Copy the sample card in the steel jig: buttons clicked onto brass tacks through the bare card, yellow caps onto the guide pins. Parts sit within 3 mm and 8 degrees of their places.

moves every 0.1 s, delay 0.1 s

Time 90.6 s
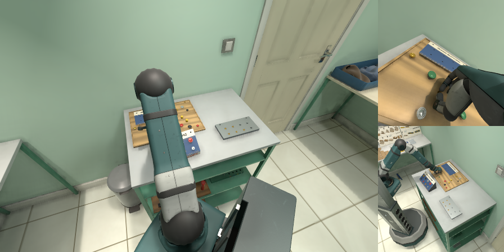C546 R451683413488599498488500599000t517536606i519557607m507543566e478559338 E440546

R511478501500502500500t501502499
R522478502500504500500i500498499m500501500
R533481504500507500500m500500502
R544488505500509500500
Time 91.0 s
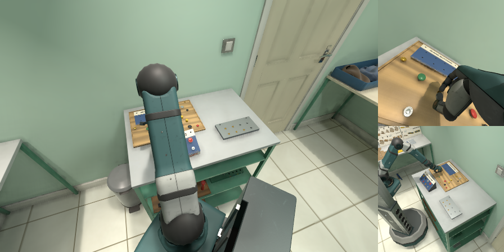C546 R459675414488599500494500600000t518536606i519557607m507544566e483553334 E440546

R551495505500510500500
R555499505500511500500
R557500506500512500500
R559500506500512500500
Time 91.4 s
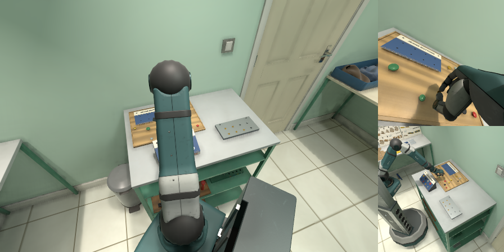C546 R480673416487599502509500600000t518536606i519557607m507544567e492552333 E440546

R559501506500511499500
R559500506500511499500
R559500505500511500500t500503499
R559500505500512500500i501497499m500500499
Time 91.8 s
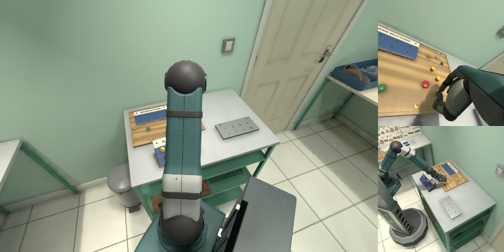C546 R503674419488599503525500597000t518536606i519557607m507544567e501552334 E440546

R559501505500511500500m500500498
R558501506500511499500
R559500506500510499500
R559499506500510500500t500504498
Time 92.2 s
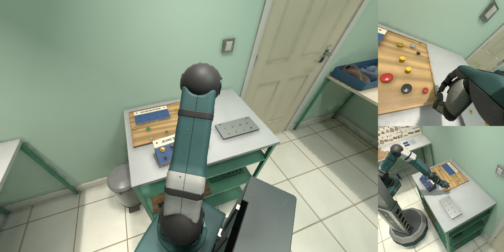C546 R526674421489599505540500592000t518536606i519557608m507544565e510555335 E440546

R558499505500510500500
R558499505500510500500
R558499504500509499500
R558499504500509499500
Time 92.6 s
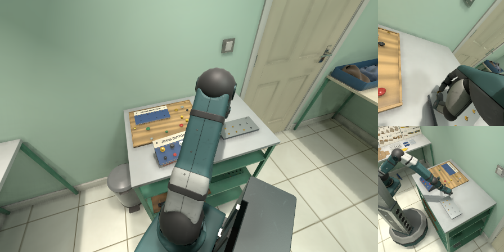C546 R549673424489599506552500585000t517536606i519557608m507544565e519559337 E440546

R556500504500509500500
R551501504501508500500
R546503503501506499500
R538506502500505499500
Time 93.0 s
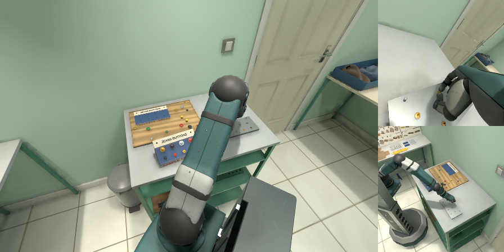C546 R570674426490599507562500579000t517536606i519557608m507544565e528565338 E440546

R530509502500504500500
R519511501
R510512500501501499500
R505508499
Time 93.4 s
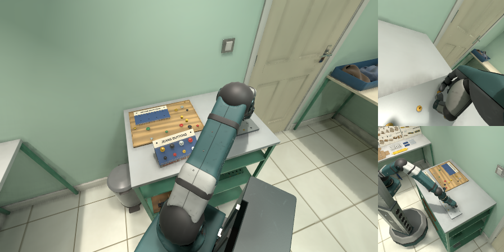C546 R579678426491599508565500576000t517536606i519557608m507544565e533570340 E440546

hold
hold
hold
hold
R501504499500501500500
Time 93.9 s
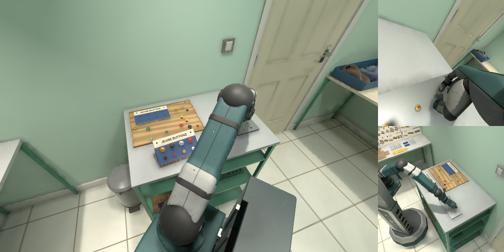C546 R579679426491599508565500576000t517536606i519557608m507544565e533571340 E440546

R502508497
R502509498t501503499i500496498m500500499
R501506499
R500503500
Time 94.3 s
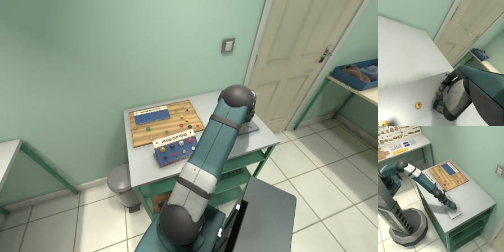C546 R580682425491599508565500576000t518536606i519556608m507544565e534572341 E440546

Rt501502499i501498499
Rt500501500i500499500
Rt500499500i500501500
Rt500497500i500503500
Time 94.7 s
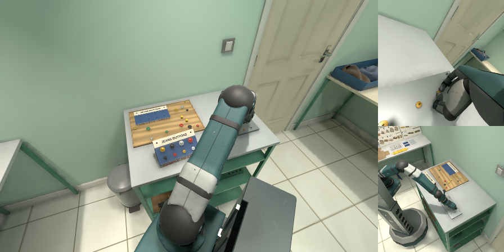C546 R580683425491599508565500576000t518536607i519556608m507544564e534572341 E440546

Ri500503500
Rt500499500i500503500m500499504
Rm500500506
R501500501m500500506
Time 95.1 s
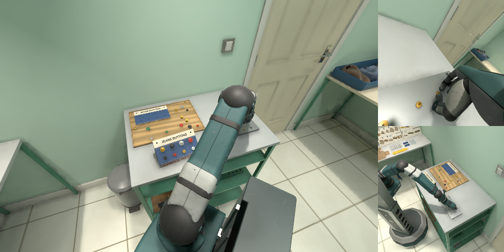C546 R580682425491599508565500576003t518534606i519560608m507543567e534572341 E440546

R502500503m500500506
R502500503
R502500503
Rm500500501
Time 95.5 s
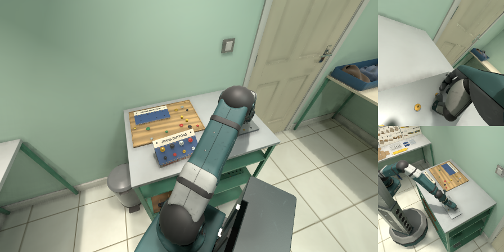C546 R581682427491599508565500576003t518534606i519560608m507543573e534573341 E440546

hold
hold
R500497499
R499494499
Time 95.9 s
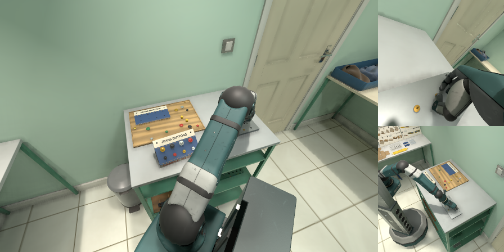C546 R581682427491599508565500576003t518534606i519560608m507543574e534573341 E440546

R496488501
R492483505500499500500
R484481512500497500500
R475485517500495500500t500504500i500495500m499500501
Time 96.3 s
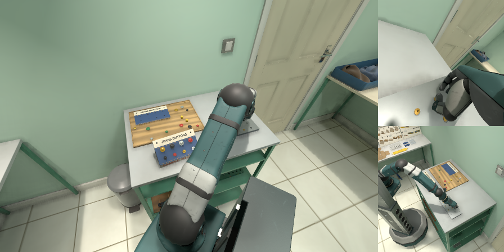C546 R578676429491599508564500577003t518534606i519560608m507543574e532570340 E440546

R466491523500494500500
R460496527501493500500t500504500i500495500
R456499530502493501500i501495500
R453499531503493501500i501495500
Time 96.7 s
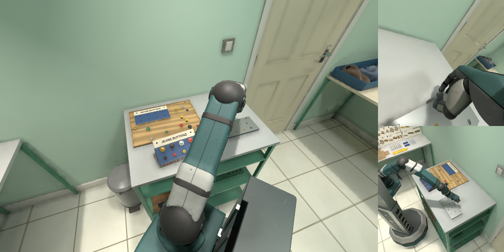C546 R563674439490599509556499583000t518538607i519555608m506543574e525570344 E440546

R452499532504494501500t500502500
R452500532505494501500t500500499i500498499
R452500532505494501500t500503498i500496497m501500497
R452500532505494501500t500503498
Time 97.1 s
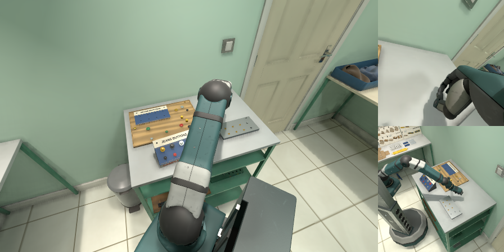C546 R544673452488598513549494587000t518539606i519551608m506543574e518574349 E440546

R451500531504494501500i501496498m500500497
R452500531504494501500m500500497
R452500531505494501500m500500497
R453501531505494501500m500500497
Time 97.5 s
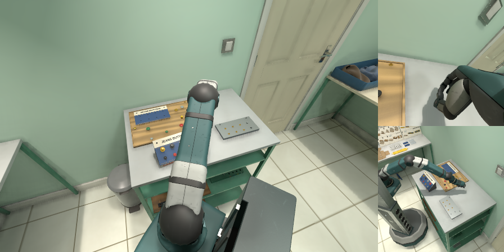C546 R524674465485597518541490591000t518539606i520550607m506543570e510580354 E440546

R454500531504494501500m500500497
R456500530503494501500t500503499m500500497
R459501527502495501500m500500497
R463504524502495501500m500501498
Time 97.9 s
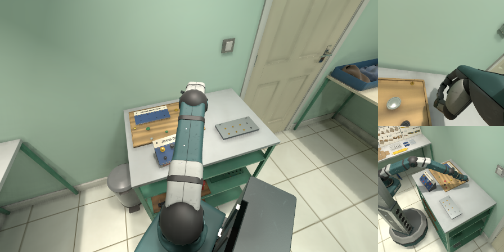C546 R506674478482596520534487593000t518539606i520550607m506543566e503591360 E440546

R471509519
R478514515501497500500m500501499
R486515509
R493513504
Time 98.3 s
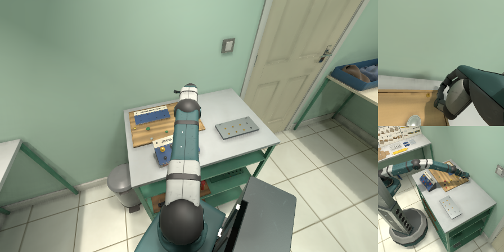C546 R497679484481596520529487595000t518539606i520550607m506544564e499603363 E440546

R498507501
R499503500
R499500500500500500500
hold
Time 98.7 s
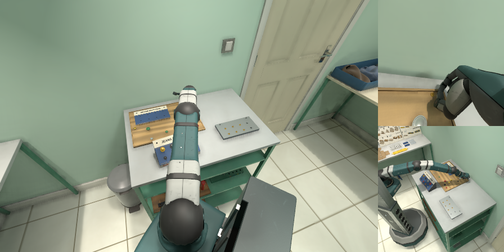C546 R496681485481596520529486595000t518539606i520550607m506544564e498604363 E440546

hold
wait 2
R493502504500499500500
R487505508500498500500
R486508507
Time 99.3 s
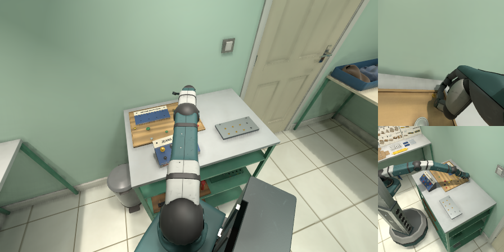C546 R494681486481596519528486595000t518539606i520550607m506544564e497609364 E440546

R491508504501499500500
R498506502
R501504500
R504502499
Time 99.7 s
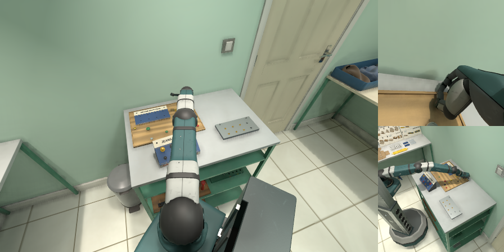C546 R492684487480596520527486595000t518539606i520550607m506544564e497613364 E440546

R504499497500501500500
R505499495
R504499495
R505500494500501500500
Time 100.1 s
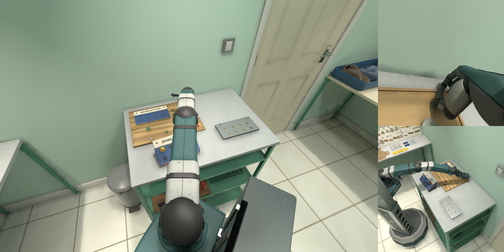C546 R494684486481596520528486595000t518539606i520550607m506544564e497609364 E440546

R505500493
R506500493
R505500493500501500500
R505500492
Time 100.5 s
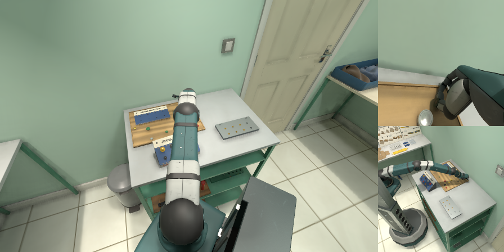C546 R496684483481596521529486595000t518539606i520550607m506544564e498604363 E440546

R505500492
R506500493499501500500
R505501494
R504500494
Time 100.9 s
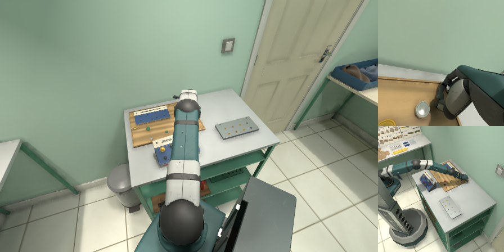C546 R498684480481596520530486594000t518539606i520550607m506544564e499599362 E440546

R504500495
hold
R501500500500500500500
R499500501t500501499i499500499m500500502
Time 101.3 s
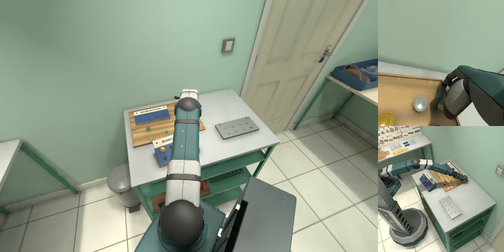C546 R499684479481596520531486594000t518539606i520550607m506544564e500598362 E440546

R498500500t500497500i499506500m500500506
R499498499498498498500t500494501i498510500
R501496499496496496500t500494501i499509500m500500504
R502495499494494494500m500500502
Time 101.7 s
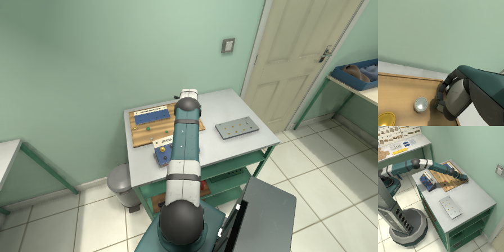C546 R499683479483597517528488595002t518535606i518559607m506544570e499598362 E440546

R503496499494494494500t500498500m500500502
R503497499495494494500m500500502
R503498499495493494500m500500502
R502499499495493494500m500500502
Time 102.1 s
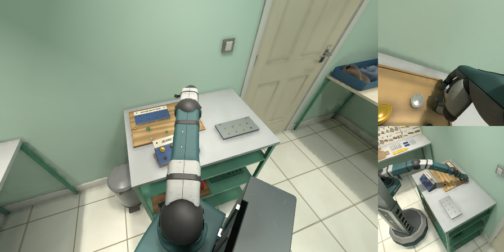C546 R500682478490599508518493598005t517533606i518561607m507544572e500600362 E440546

R502500499495493494500
R502501499495492494500
R502500499496492494500m500499501
R501501499497495496500
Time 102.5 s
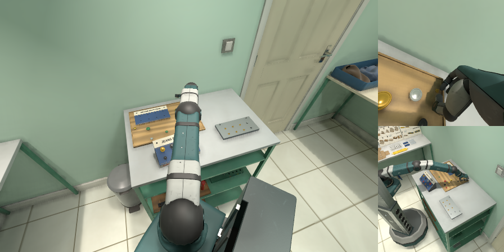C546 R501683477498600501507499600005t517533606i518561607m507544574e500605363 E440546

R500500500
hold
hold
hold
R499500504501502502500
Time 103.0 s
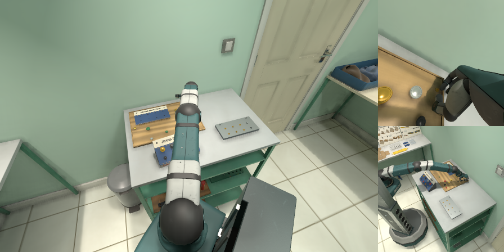C546 R501683477500600500505500600004t517533606i518561607m507543574e500606363 E440546

R497500508501504503500
R496503508
R497505506500501501500
R499506503
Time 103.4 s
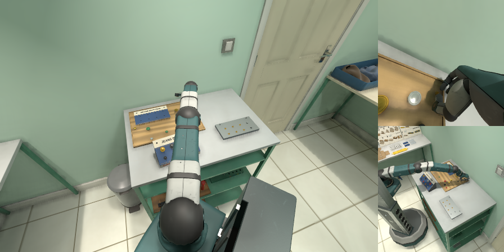C546 R500683480497600501508500600004t517533606i518561607m507543574e499614364 E440546

R500506502
R500504501
R500503500
Ri500501501
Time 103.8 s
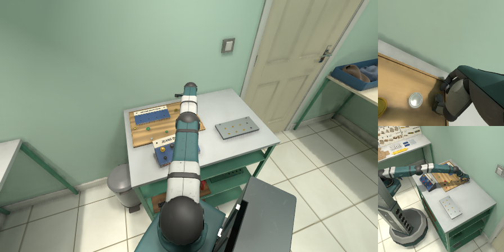C546 R500685481497600501509500600004t517533606i518561607m507543574e499618364 E440546

hold
hold
Rt500505500i500496501
hold
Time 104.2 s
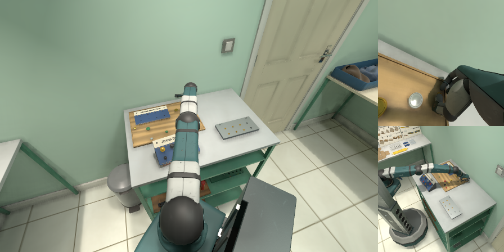C546 R500685481497600501509499600003t517533606i518560608m507543574e499618364 E440546

Ri500495500
R500503499i500495500
Rt500498499i500499499
Rt501500498i501497498m500500498
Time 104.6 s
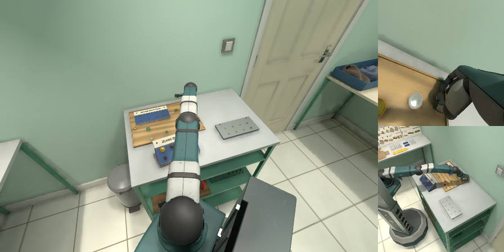C546 R500685481497600501509499600000t517536607i518557608m507543574e499618364 E440546

Rt501501498i501497498m500500497
R500502499i501496499m500500497
Rt500503499m500500497
Rm500500497
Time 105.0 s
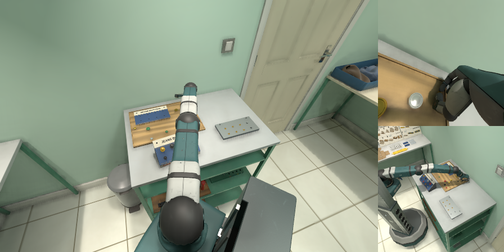C546 R500685481497600501509499600000t518535606i519556608m507543571e499618364 E440546

Rm500500497
Rm500500497
Rm500500497
R500501499
R500497499
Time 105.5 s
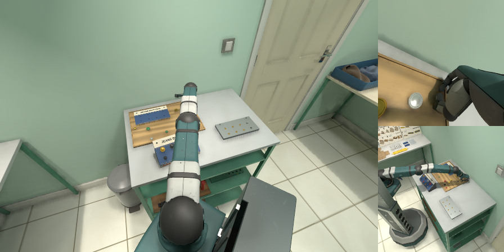C546 R500685481496600501509499600000t518535606i519556608m507543567e499618364 E440546

R502490498m500501498
R505482497500501500500
R510477495t500502499i500498499m500501500
R518477490500503500500m500500502
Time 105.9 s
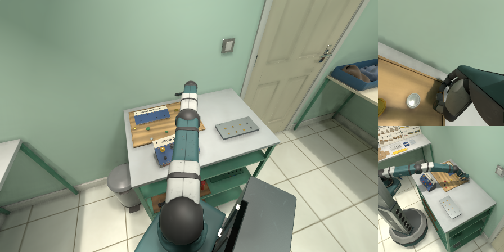C546 R501681480496600501510500600000t518535606i519556608m507544565e500609363 E440546

R527480485500504500500
R537487480500506500500m500500502
R544494477499507500500
R548499475499507500500
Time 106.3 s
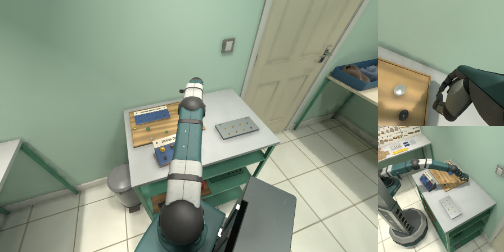C546 R514674473496600501516499599000t518535606i519556608m507544567e506592360 E440546

R549500474500507500500
R549500473500508500500
R550500473499508500500
R551500473499508500500
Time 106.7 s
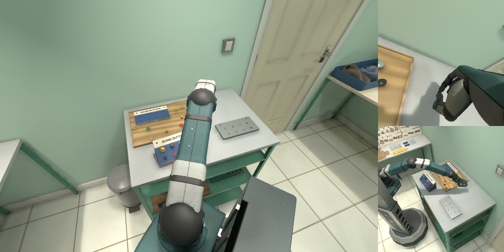C546 R533674462496600502527499596000t518535606i519556608m507544567e514582355 E440546

R551500473500508500500
R551499473500509500500
R551499473499509500500
R551500473499509500500
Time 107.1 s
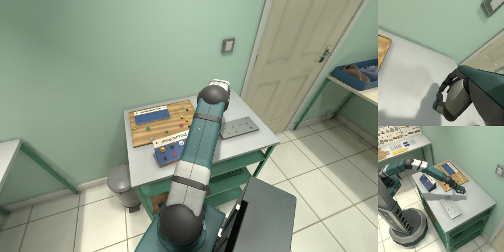C546 R553673452497600502539499592000t518535606i519556608m507544567e522578350 E440546

R551500472500508500500
R550500472500508499500
R548500474500508500500
R544502476500508500500
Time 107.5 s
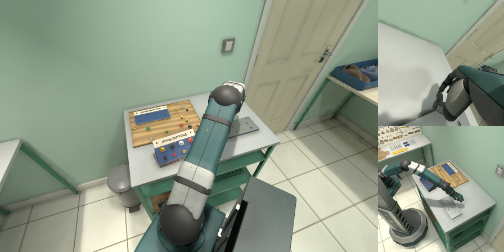C546 R573674441497600502549499587000t518535606i519556608m507544567e531576345 E440546

R539504480500507500500
R532507483500505500500
R524510486500504500500
R516511491500503500500
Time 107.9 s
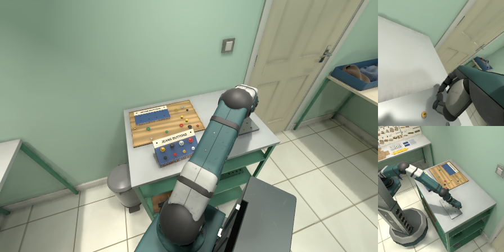C546 R588676433497600502557500582000t518535606i519556608m507544567e536577342 E440546

R509510495
R504507497
hold
hold
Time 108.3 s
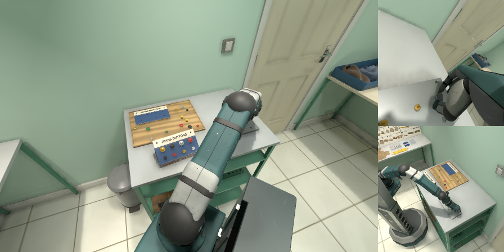C546 R591679431497600502559500581000t518535606i519556608m507544567e538579342 E440546

hold
hold
R501503498
R502507495500501500500
R501508496
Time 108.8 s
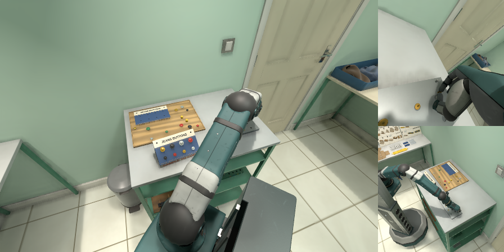C546 R591680430497600502559500581000t518535606i519556608m507544567e538579342 E440546

R500506498
R500503500
R500502500t500501500
Ri500499500
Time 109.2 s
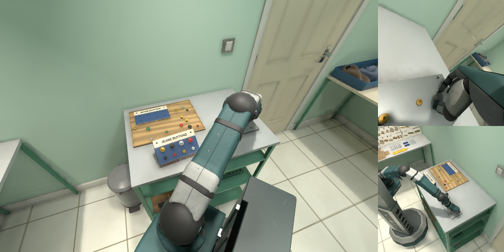C546 R592682429497600502560500580000t518535606i519556608m507544567e539580342 E440546

Rt500499500i500501500
Rt500497500i500503500
hold
Rt500499500i499503500m500500503
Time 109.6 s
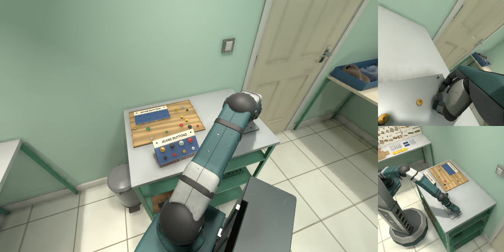C546 R592683429497600503560500580002t518534606i519558608m507544567e538580343 E440546

Rt500501500m500499505
R501500501m500499505
R502500503m500500502
R503500503m500500502
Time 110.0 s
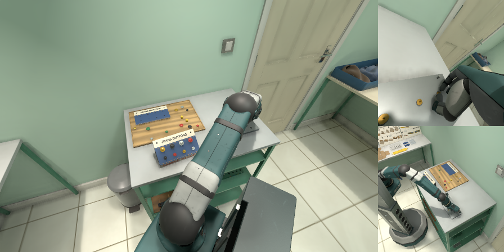C546 R592682430497600503560500580003t518534606i518560608m507543572e539580343 E440546

R502500503
Rm499500502
hold
hold
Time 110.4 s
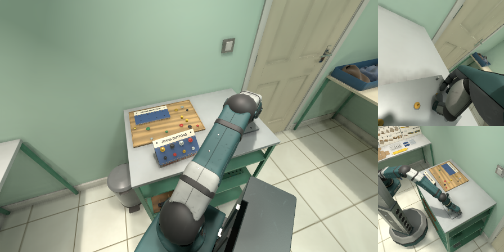C546 R593682431497600502560500580003t517534606i518560608m506543574e539581343 E440546

hold
R500497499
R499493499
R496487499
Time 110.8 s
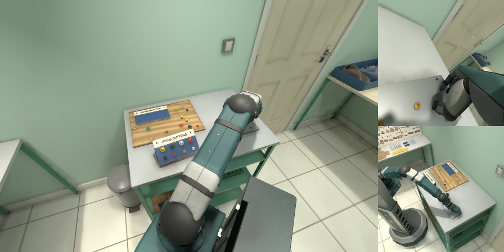C546 R593682431497600503560500580003t518534606i518560608m506543574e539580343 E440546

R490483499500499500500
R480482497499497500500
R470486495499496500500t500504500i501495500
R460491494499495500500
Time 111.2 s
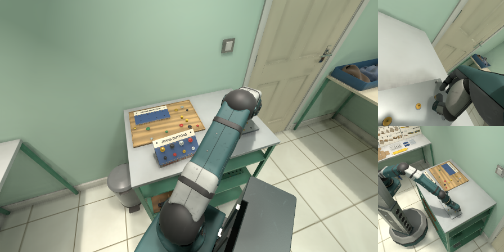C546 R587675430497600502557500582003t518534606i518560608m506543574e534573341 E440546

R452496493499493501500t500504500i501494500
R446498493498492501500i500494499
R443499493498491501500i500495499
R442500494498491501500t500502500
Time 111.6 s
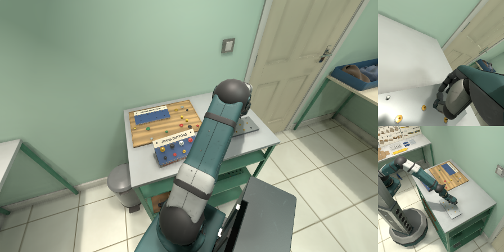C546 R567674427497600500549501587000t518538606i519553608m506543574e525564339 E440546

R442500494497490501500t500499499
R442500494497490501500t500502498i501496498m500500498
R442499494497489500500m501500497
R442500493497489500500i501496498m501500497
